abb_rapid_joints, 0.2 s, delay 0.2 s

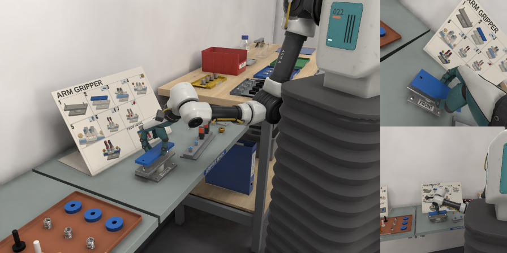R joints 7 6 96 -26 -84 58, 442 -354 80, 0 -1 -100, 50 -87 0, 42, tips 15 18 124, 24 75 125, 6 75 125, -10 43 56, -22 42 51. Torso joints 455. Base. Camera 829 535 591, -46 -79 -41, -86 51 -1
MoveAbsJ [7.3,5.8,95.9,-26.3,-83.9,58.4], vmax, fine, tool0;
g_MoveTo 42.1;
Set_thumb [15.0,17.9,124.4];
Set_index [23.5,74.9,125.3];
Set_middle [6.4,75.1,125.4];
Set_ring [-9.9,43.3,55.5];
Set_little [-22.0,41.6,50.6];
Set_torso [454.8];
Set_base [0.0,0.0,0.0];

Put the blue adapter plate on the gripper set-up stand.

MoveAbsJ [6.8,5.6,93.7,-26.7,-81.6,59.6], vmax, fine, tool0;
g_MoveTo 27.6;
Set_thumb [16.8,46.8,116.4];
Set_index [22.6,60.2,122.2];
Set_middle [6.2,60.4,120.1];
Set_ring [-10.1,43.6,55.4];
Set_little [-21.4,41.7,51.4];
Set_base [0.0,-0.1,0.0];
